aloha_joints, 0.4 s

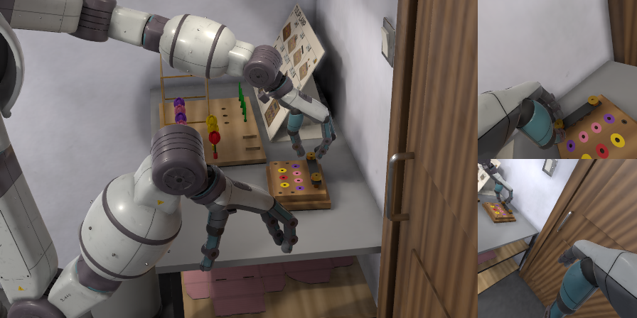R joints 17 1 38 141 21 -114 -24, 419 -406 258, 0 0 -100, 100 0 0, 119, tips 21 -13 152, 30 130 154, 6 130 155. L joints 76 32 -85 70 62 -39 18, 848 123 88, 0 -1 -100, -89 45 0, 23, tips 22 -36 153, 34 -80 154, 9 -79 154. Torso joints 553. Base. Camera -42 -1424 1068, 36 80 -49, 90 -42 -3
[1.321, 0.562, -1.478, 1.221, 1.079, -0.689, 0.321, 0.19, 0.022, -0.036, 0.153, 0.034, -0.080, 0.154, 0.009, -0.079, 0.154, 0.289, 0.021, 0.667, 2.454, 0.374, -1.996, -0.426, 1.00, 0.021, -0.013, 0.152, 0.030, 0.130, 0.154, 0.006, 0.130, 0.155, 0.553, 0.000, 0.000, 0.000]

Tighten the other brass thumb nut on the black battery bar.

[1.268, 0.517, -1.418, 1.302, 0.612, -1.000, 1.099, 0.21, 0.022, -0.036, 0.153, 0.034, -0.080, 0.154, 0.009, -0.081, 0.154, 0.288, 0.021, 0.666, 2.453, 0.373, -1.995, -0.426, 1.00, 0.021, -0.013, 0.152, 0.030, 0.130, 0.154, 0.006, 0.130, 0.155, 0.553, 0.000, 0.000, 0.000]
